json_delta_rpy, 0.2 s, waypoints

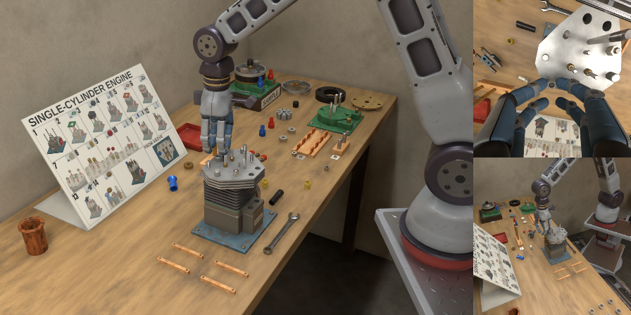R 745 -243 189, 1 2 -100, 27 96 2, 12, tips 18 -14 146, 18 14 146, -18 13 146, -18 -14 146. Base. Camera 752 757 761, -4 -85 -52, -100 5 0

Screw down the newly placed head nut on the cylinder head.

{"arm": {"position": {"x": -4.4, "y": -6.3, "z": 0.0}, "rotation": {"roll": -0.4, "pitch": 0.4, "yaw": -26.5}, "grip": 0.00, "thumb": {"thumb_x": 0.0, "thumb_y": 22.0, "thumb_z": -11.0}, "index": {"index_x": 0.0, "index_y": -31.0, "index_z": -18.0}, "middle": {"middle_x": 0.0, "middle_y": -31.0, "middle_z": -18.0}, "ring": {"ring_x": 0.0, "ring_y": 31.0, "ring_z": -18.0}}}
